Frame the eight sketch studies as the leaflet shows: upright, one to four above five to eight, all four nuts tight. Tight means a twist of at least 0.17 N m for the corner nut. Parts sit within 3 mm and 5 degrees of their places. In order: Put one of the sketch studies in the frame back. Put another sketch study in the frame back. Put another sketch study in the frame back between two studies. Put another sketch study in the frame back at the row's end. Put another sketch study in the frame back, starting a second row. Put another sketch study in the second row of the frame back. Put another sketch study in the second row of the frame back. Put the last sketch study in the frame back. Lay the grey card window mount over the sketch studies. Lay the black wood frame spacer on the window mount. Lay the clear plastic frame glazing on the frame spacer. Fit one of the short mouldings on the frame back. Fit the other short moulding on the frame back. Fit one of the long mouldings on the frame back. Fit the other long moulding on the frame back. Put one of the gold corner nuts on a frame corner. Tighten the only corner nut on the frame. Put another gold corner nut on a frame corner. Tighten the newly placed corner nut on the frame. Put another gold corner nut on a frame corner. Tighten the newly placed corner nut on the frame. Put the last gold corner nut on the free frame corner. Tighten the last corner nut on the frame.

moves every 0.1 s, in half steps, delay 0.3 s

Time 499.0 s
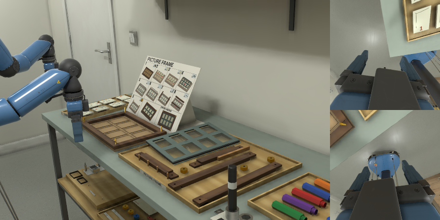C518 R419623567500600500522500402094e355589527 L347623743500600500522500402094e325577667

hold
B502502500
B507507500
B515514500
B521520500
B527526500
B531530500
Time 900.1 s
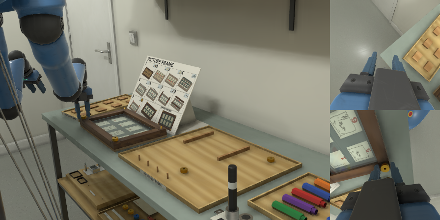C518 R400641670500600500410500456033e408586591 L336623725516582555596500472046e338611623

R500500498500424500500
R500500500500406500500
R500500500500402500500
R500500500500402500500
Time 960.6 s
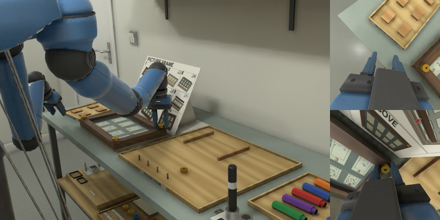C518 R489642629500600500600499495033e465590553 L370639683517582554595500469046e368628581

R500498500500400500500
R500498500500402500500
R502498500500402500500
R502500498500402500500
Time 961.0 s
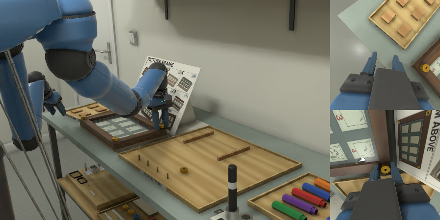C518 R489642629500600500575500566033e465591553 L370639683517582554595500469046e368628581

R500500498500402500500
R500500498500402500500
R500500500500406500500
R500500500500428500500
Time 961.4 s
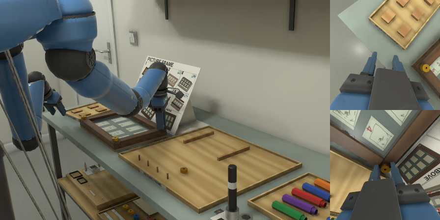C518 R489642629500600500509500600033e465591553 L370639683517582554595500469046e368628581

R500498500500454500500
R500498500500478500500
hold
hold
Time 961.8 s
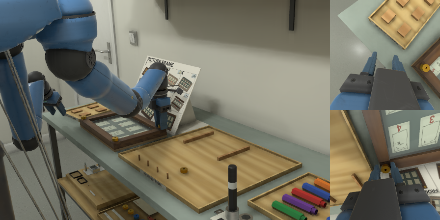C518 R489642629500600500445500584033e465591553 L370639683517582554595500469046e368628581

R500500500500500500468
hold
hold
hold
hold
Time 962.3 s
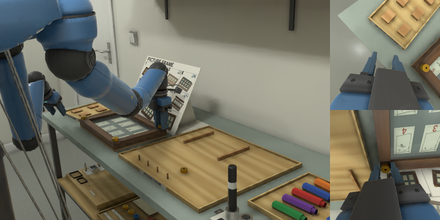C518 R489642629500600500437500578033e465590553 L370639683517582554595500469046e368628581

hold
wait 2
R500498498500520500500
R500498498500544500500
R500498498500570500500
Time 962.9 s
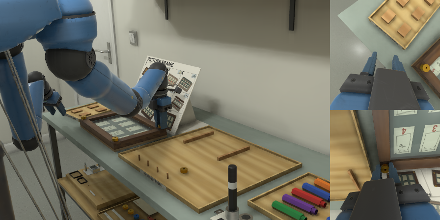C518 R489642629500600500437500578024e465590553 L369639683517582554595500469046e368628581

R500498498500588500500
R500498498500594500500
R500498498500596500500
R500498498500598500500
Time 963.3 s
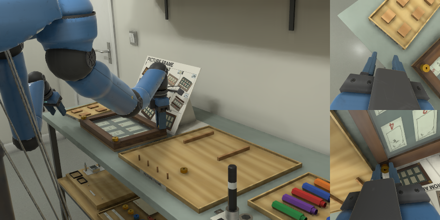C518 R489642629500600500473500596024e465591553 L370639683517582554595500469046e368628581

R500498498500598500500
R500498498500596500500
R500498498500596500500
R500498498500596500500
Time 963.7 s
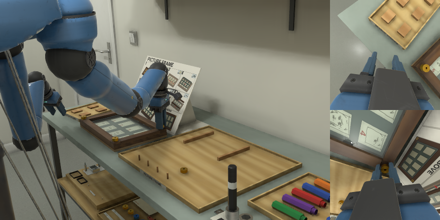C518 R489642629500600500546500589024e465591553 L370639683517582554595500469046e368628581

R500498498500596500500
R500498498500598500500
R500498498500598500500
R500498498500596500500
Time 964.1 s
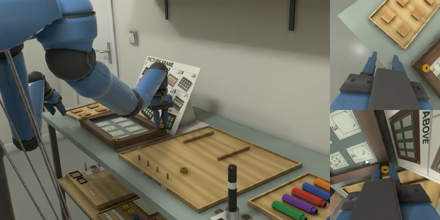C518 R489642629500600500594500535024e465591553 L370639683517582554595500469046e368628581

R500498498500596500500
R500498498500598500500
R500498498500598500500
R500498498500596500500
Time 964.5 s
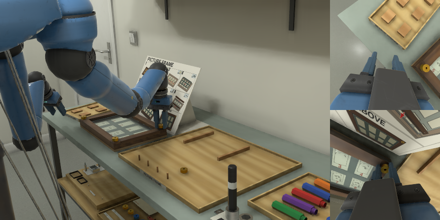C518 R489642629500600500592500461024e465591553 L370639683517582554595500469046e368628581

R500498498500596500500
R500496498500598500500
R500496498500598500500
R500496498500596500500
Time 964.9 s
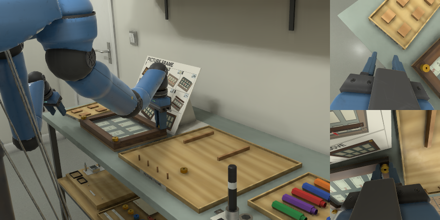C518 R489642629500600500541500409024e465591553 L370639683517582554595500469046e368628581

R500496498500596500500
R500496498500596500500
R500496498500598500500
R500498498500598500500
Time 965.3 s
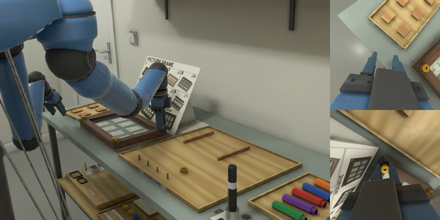C518 R489642629500600500468500405024e465591553 L370639683517582554595500469046e368628581

R500498500500594500500
R500498500500576500500
R500498500500554500500
R500498498500528500500
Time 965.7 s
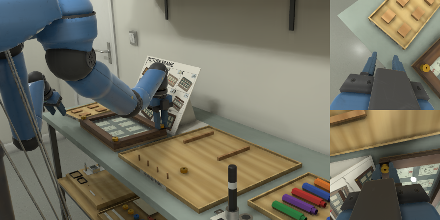C518 R489642629500600500412500452024e465591553 L370639683517582554595500469046e368628581

R500498498500508500500
hold
hold
R500498500500500500500
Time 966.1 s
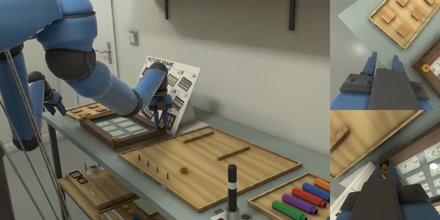C518 R489642629500600500401500484024e465591553 L370639683517582554595500469046e368628581

R500498500500500500514
R500498500500500500509
hold
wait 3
R498500498500498500500
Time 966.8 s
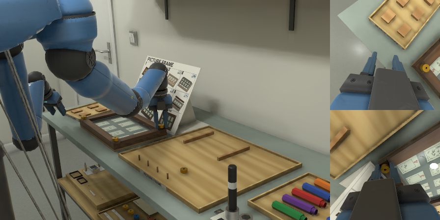C518 R489642629500600500401500484033e465591553 L370639683517582554595500469046e368628581

R498500498500484500500
R500500500500466500500
R500500500500438500500
R500498500500414500500
R500498500500404500500
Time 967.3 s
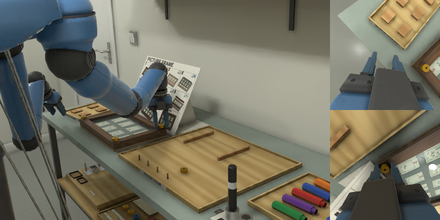C518 R488642629500600500402500479033e465591553 L370639683517582554595500469046e368628581

R502498500500402500500
R502500498500402500500
R500502498500402500500
R500502498500400500500
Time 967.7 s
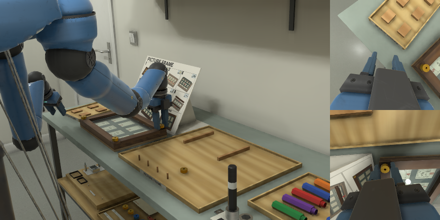C518 R489642629500600500431500428033e465591553 L370639683517582554595500469046e368628581

R500500498498400500500
R498498498498402500500
R498498500500402500500
R500500500500402500500
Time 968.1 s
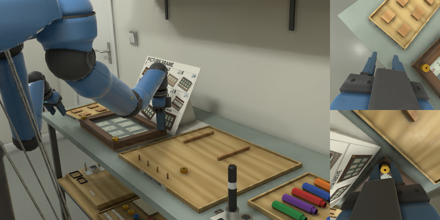C518 R489642629500600500500500400033e465591553 L370639683517582554595500469046e368628581

R500500500500402500500
R500498500500402500500
R500498500500400500500
R500500500500400500500
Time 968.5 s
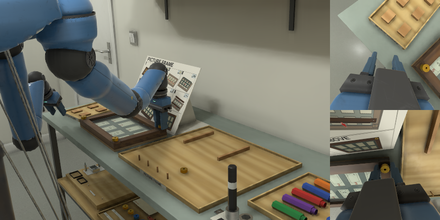C518 R489642629501600500569499428033e465591553 L370639683517582554595500469046e368628581

R500500500500402500500
R500498500500402500500
R500498500500402500500
R500498498500402500500
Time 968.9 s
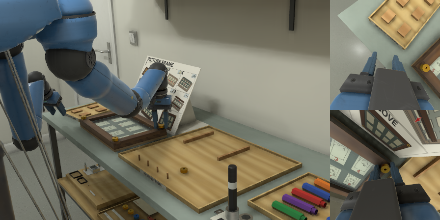C518 R489642629501600500600499496033e465591553 L370639683517582554595500469046e368628581

R500498498500402500500
R500500500500400500500
R500500500500400500500
R500500500500402500500
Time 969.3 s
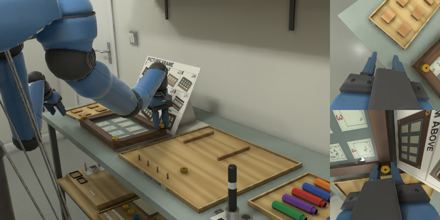C518 R489642629500600500576500565033e465591553 L370639683517582554595500469046e368628581

R500500500500402500500
R500500500500402500500
R500500500500406500500
R500500500500428500500
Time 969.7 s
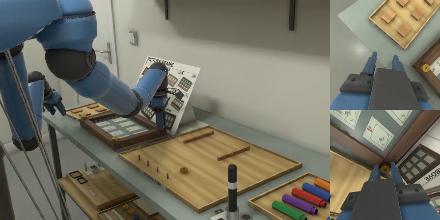C518 R489642629500600500509500600033e465591553 L370639683517582554595500469046e368628581

R500500498500454500500
R500500498500478500500
hold
hold
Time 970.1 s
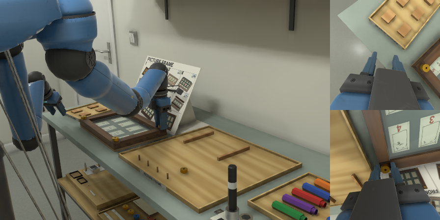C518 R489642629500600500445500584033e465590553 L370639683517582554595500469046e368628581

R500500500502500500468
hold
hold
hold
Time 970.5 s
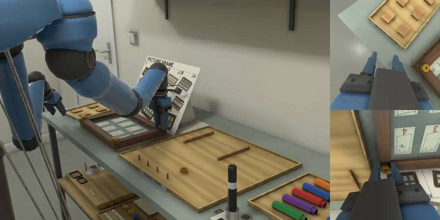C518 R489643629500600500437500578033e465591553 L370639683517582554595500469046e368628581

hold
hold
hold
hold
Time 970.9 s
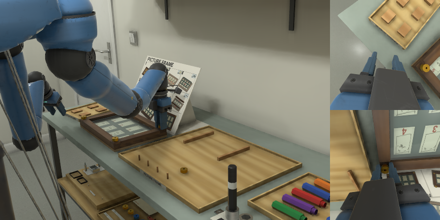C518 R489643629500600501437499578024e465591552 L369639683517582554595500469046e368628581

R500498498498522500500
R500498498498546500500
R500498498500568500500
R500498498500586500500
R500498498500596500500
R500498498500598500500
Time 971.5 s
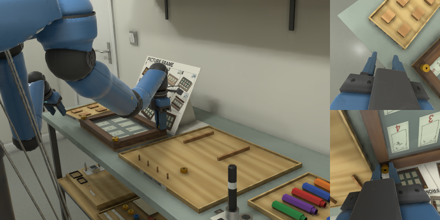C518 R489643629499600501457499590024e465591553 L370639683517582554595500469046e368628581

R500496498500596500500
R500496500500596500500
R500496498500598500500
R500496498500598500500
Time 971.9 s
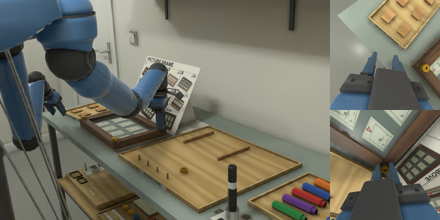C518 R489643629500600501528499596024e465591553 L370639683517582554595500469046e368628581

R500496498500596500500
R500496498500596500500
R500496498500596500500
R500496498500596500500
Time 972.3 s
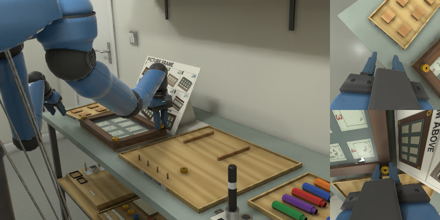C518 R489643629500600501586499551024e465591553 L370639683517582554595500469046e368628581

R500498498500598500500
R500498498500598500500
R498498500500598500500
R498498500500596500500
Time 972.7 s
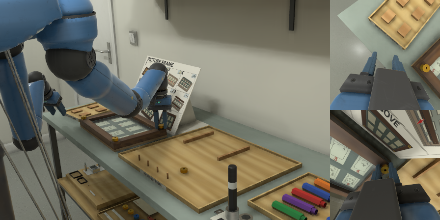C518 R489643629501600500598499479024e465591553 L370639683517582554595500469046e368628581

R498498500500596500500
R500498500500596500500
R500496500500598500500
R500496500500598500500
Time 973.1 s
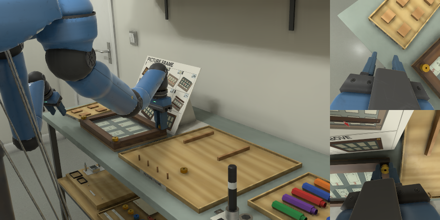C518 R489643629501600500557499418024e465591553 L370639683517582554595500469046e368628581

R500496500500596500500
R500496500500596500500
R500496500500598500500
R500496500500598500500
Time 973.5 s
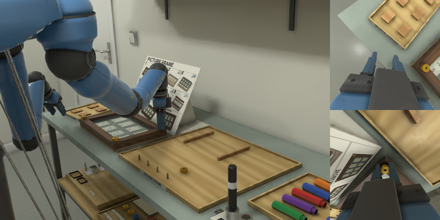C518 R489643629500600499486499401024e465590553 L370639683517582554595500469046e368628581

R500496500500596500500
R500496500500594500500
R500496500500576500500
R500496500500554500500
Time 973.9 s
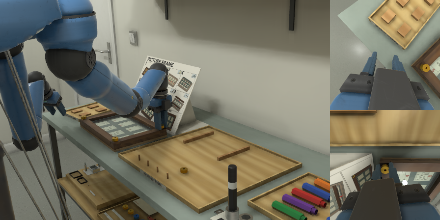C518 R489643629500600499422499437024e465591553 L370639683517582554595500469046e368628581

R500496500500528500500
hold
hold
R500494500500500500515
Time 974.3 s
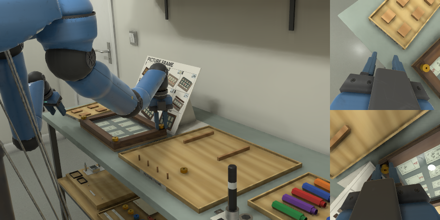C518 R489643629499600500401499483024e465591553 L370639683517582554595500469046e368628581

R500494500500500500510
hold
R500496500
R500502498500498500500
R500502498500484500500
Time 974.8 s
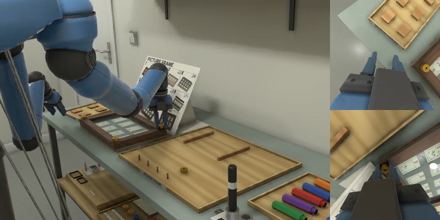C518 R489642629499600500401499484032e465591553 L370639683517582554595500469046e368628581

R500500498500466500500
R500500500500438500505
R500500500500414500500
R500500500500404500500
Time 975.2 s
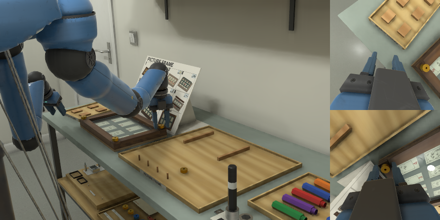C518 R489642629500600500403500475038e465591553 L370639683517582554595500469046e368628581

R500500500500402500500
R500500500500402500500
R500500500500402500500
R500500498500402500500
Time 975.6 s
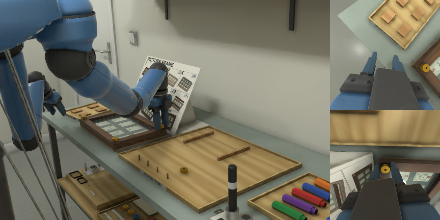C518 R489642629500600500438500421034e465591553 L370639683517582554595500469046e368628581

R500500498500400500500
R500500498500400500500
R498498500500402500500
R498498500500402500500
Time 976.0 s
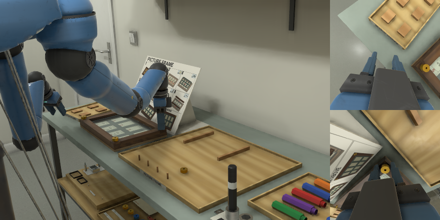C518 R489643629500600500509500400034e465591553 L370639683517582554595500469046e368628581

R498500500500402500500
R500500498500402500500
R500500498500402500500
R500498500500402500500
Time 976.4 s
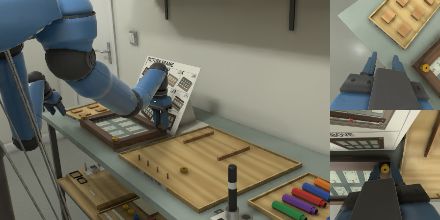C518 R489642629500600500576500435034e465591553 L370639683517582554595500469046e368628581

R500500500500400500500
R500500500500400500500
R500498500500402498500
R500498500500402498500
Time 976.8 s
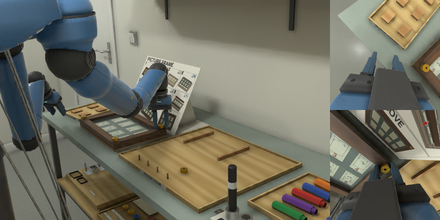C518 R489642629500600500600500505034e465591553 L370639683517582554595500469046e368628581

R500500498500402500500
R500500500500402500500
R500500500500402500500
R500500500500402500500
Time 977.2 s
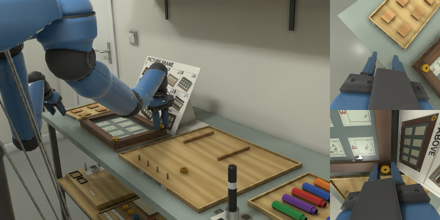C518 R489642629501600500569499573034e465591553 L370639683517582554595500469046e368628581

R500500500500402500500
R500498500500402500500
R500498500500406500500
R500500500500428500500
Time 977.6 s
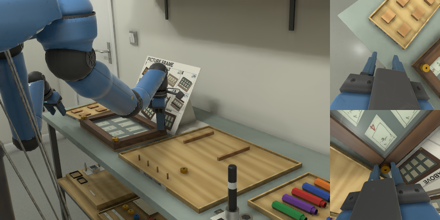C518 R489643629500600500500500600034e465591553 L370639683517582554595500469046e368628581

R500500500500454500500
R498500500500478500500
R498500500500494500500
hold
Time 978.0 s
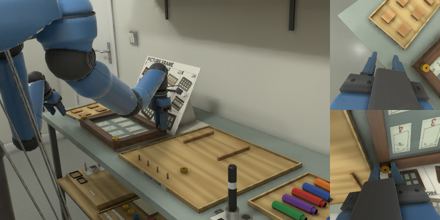C518 R489643629500600500442500581034e465591553 L370639683517582554595500469046e368628581

R500498500500500500467
hold
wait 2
R500500500
hold
